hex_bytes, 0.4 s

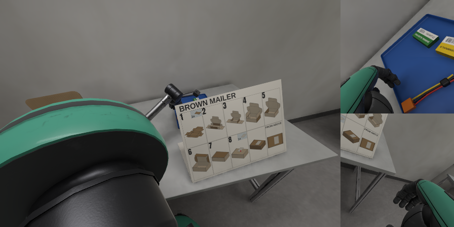R 447 332 -85, 6 98 16, 37 -17 91, 42, tips 15 18 124, 21 75 125, 4 75 125, -12 76 122, -28 78 109. L -1 431 536, 0 100 0, 1 0 -100, 67, tips 15 -7 124, 23 -87 126, 6 -91 125, -10 -40 67, -21 -39 60. Base. Head 57 34. Camera 1286, -8 63 78, 99 12 0

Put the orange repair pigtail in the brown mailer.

8008008008008008008FA8008008008008008008008008008008008008008008008077FD97380080080081B8007C68008008577FF80085F800800800800800800800800800800800800
